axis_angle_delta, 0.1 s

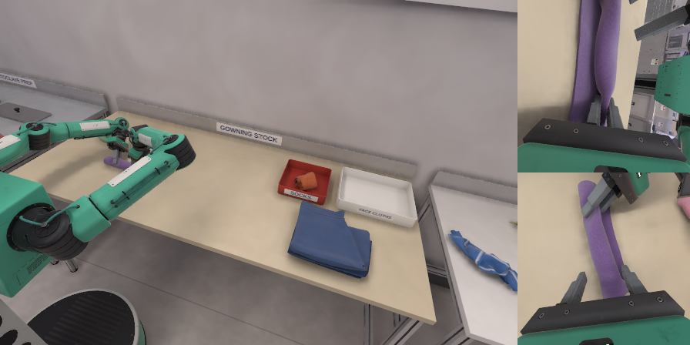R 648 -40 66, 12 36 -93, 99 -3 12, 67. L 648 101 25, -76 -33 -57, -61 2 80, 11. Base. Camera -236 -860 901, 76 18 -62, 29 -96 7

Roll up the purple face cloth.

right position: 0.2 0.0 -0.6; rotation: -0.13 0.99 0.06 0.7
left position: 0.0 0.0 0.0; rotation: 0.01 1.00 -0.03 0.2; gripper: 0.8
base: 0.0 0.0 0.0
